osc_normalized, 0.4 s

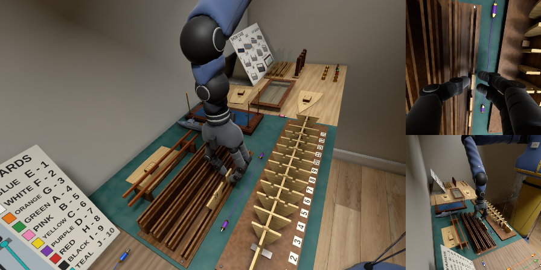R 688 -53 65, -10 2 -99, -97 20 11, 16, tips 0 -20 176, 15 19 178, -15 18 178. Base. Camera 571 337 509, 34 -73 -59, -93 -34 -12

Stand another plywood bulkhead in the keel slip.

[0.000, 0.000, 0.000, 0.000, 0.000, 0.000, 0.93, 0.000, 0.041, 0.000, 0.000, -0.039, 0.001, 0.000, -0.035, 0.001, 0.000, 0.000, 0.000]
